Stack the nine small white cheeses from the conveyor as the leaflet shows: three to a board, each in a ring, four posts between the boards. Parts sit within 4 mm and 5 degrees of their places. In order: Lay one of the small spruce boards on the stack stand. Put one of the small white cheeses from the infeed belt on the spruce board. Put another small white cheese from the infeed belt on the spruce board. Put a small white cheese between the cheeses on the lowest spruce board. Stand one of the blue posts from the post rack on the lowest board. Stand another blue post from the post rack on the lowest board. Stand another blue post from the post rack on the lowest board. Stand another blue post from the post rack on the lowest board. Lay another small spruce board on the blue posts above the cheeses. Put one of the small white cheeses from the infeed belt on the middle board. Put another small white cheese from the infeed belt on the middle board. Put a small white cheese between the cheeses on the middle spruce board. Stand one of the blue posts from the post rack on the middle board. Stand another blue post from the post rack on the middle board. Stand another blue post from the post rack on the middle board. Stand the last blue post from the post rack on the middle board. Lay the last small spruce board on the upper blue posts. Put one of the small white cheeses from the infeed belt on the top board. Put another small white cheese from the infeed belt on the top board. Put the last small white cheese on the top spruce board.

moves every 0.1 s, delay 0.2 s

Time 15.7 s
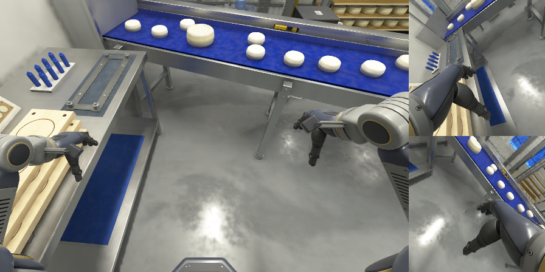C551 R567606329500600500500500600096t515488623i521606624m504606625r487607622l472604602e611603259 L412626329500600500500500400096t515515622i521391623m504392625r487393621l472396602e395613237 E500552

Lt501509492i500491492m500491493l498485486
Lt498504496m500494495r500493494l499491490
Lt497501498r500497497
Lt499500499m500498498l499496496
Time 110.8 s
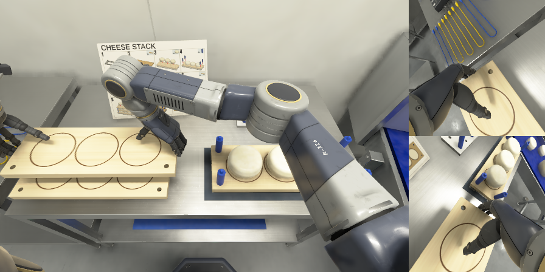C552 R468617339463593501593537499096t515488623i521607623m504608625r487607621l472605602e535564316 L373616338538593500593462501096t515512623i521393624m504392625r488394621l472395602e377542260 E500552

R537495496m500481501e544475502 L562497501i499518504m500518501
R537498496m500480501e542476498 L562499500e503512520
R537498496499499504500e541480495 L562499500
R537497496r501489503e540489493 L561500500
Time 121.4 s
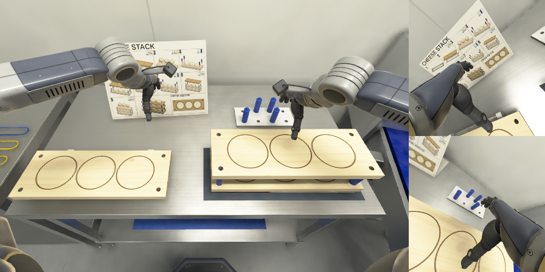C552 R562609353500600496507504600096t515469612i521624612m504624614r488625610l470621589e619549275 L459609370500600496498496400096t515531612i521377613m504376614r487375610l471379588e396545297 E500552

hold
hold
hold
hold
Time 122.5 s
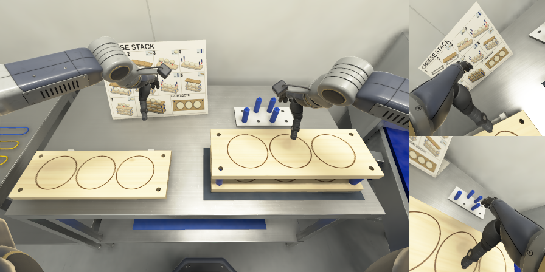C552 R562609353500600497506503600096t515469612i521624612m504624614r488625610l470621589e619549275 L457609371500600497494497400096t515531612i521377613m504376614r487375610l471379588e395546296 E500552

B494497492
L500500498 B487495483
B481492474
B474488465
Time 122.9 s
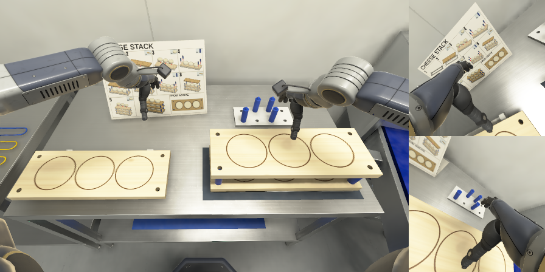C552 R562609353500600496506504600096t515469612i521624612m504624614r488625610l470621589e620549274 L457609371500600496494496400096t515531612i521377613m504376614r487375610l471379588e395546295 E500552

B467485457
B462484449
B457482442
L500499499 B452481436
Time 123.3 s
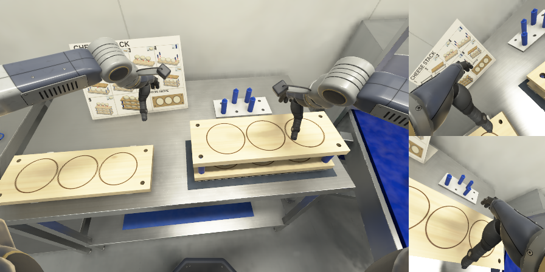C552 R562609352500600497506503600096t515469612i521624612m504624614r488625610l470621589e620549274 L457609370500600497494497400096t515531612i521377613m504376614r487375610l471379588e395546295 E500552

B448480431
B445478426
B443477424
B442477422
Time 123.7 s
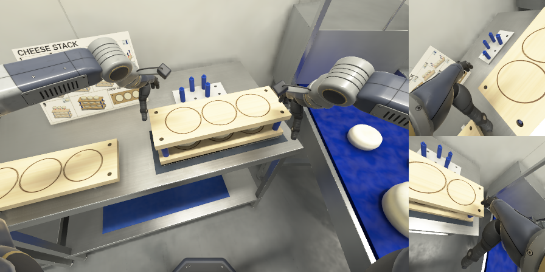C552 R562609352500600496506504600096t515469612i521624612m504624614r488625610l470621589e619549274 L457609371500600496494496400096t515531612i521377613m504376614r487375610l471379588e394546295 E500552

B442477421
B442477422
B443478424
B445479427
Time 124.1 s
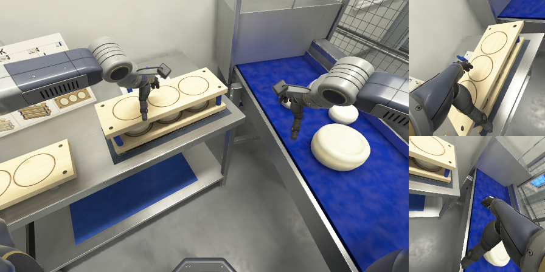C552 R562609353499600497506503600096t515469612i521624612m504624614r488625610l470621589e622549268 L457609371500600497494497400096t515531612i521377613m504376614r487375610l471379588e398546296 E500552

B448479430
B451480435
B456482441
B461484448
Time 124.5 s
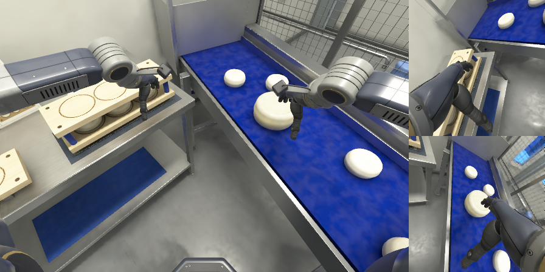C551 R561609353499600497506503600096t515469612i521624612m504624614r488625610l470621589e619549275 L457609371500600497494497400096t515531612i521377613m504376614r487375610l471379588e394546296 E500552

L497500500500500500500 B467486455
B473489464
B480491473
B487494481
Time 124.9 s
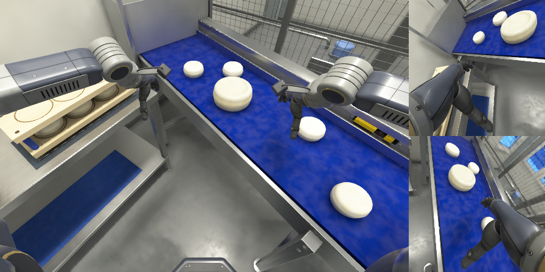C551 R561609353499600497506503600096t515469612i521624612m504624614r488625610l470621589e620549272 L457609372500600497494497400096t515531612i521377613m504376614r487375610l471379588e396546297 E500552

B494497490
L499501500 B497496495
B497489490
B493479479
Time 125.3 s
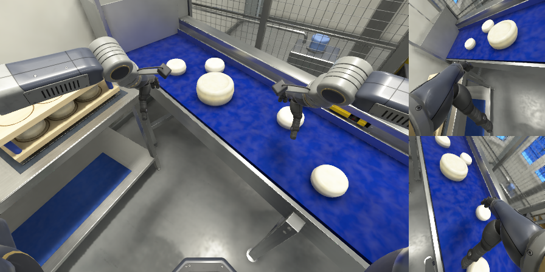C551 R561609354499600497506503600096t515469612i521624612m504624614r488625610l470621589e619549276 L457609372499600497494497400096t515531612i521377613m504376614r487375610l471379588e394546297 E500552

B489469469
B486460460
B483452452
B480446446
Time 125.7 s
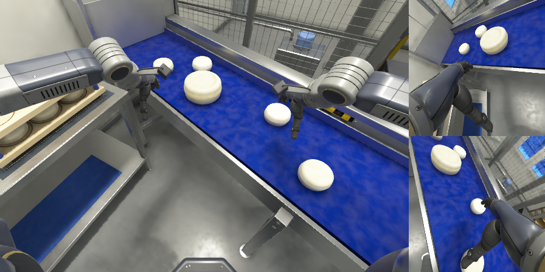C552 R563609352500600496506504600096t515469612i521624612m504624614r488625610l470621589e622549274 L458609371501600496494496400096t515531612i521377613m504376614r487375610l471379588e397546295 E500552

B479443442
B478441439
B477440438
B477441440
